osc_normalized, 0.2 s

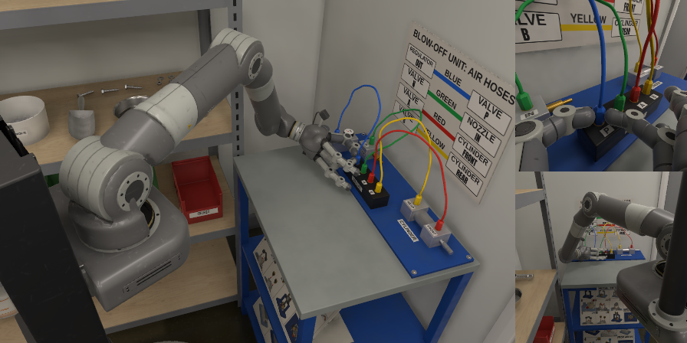R 767 -16 71, 43 -87 -24, -89 -45 0, 11, tips 0 -20 159, 30 95 176, 0 15 161, -30 95 176. Base. Camera -125 -590 870, 51 57 -64, 75 -66 1

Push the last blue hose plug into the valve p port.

[-0.069, 0.019, 0.032, 0.000, 0.000, 0.000, 0.54, 0.000, -0.071, -0.001, 0.000, 0.094, -0.049, 0.000, 0.084, -0.007, 0.000, 0.102, -0.057, 0.000, 0.000, 0.000]
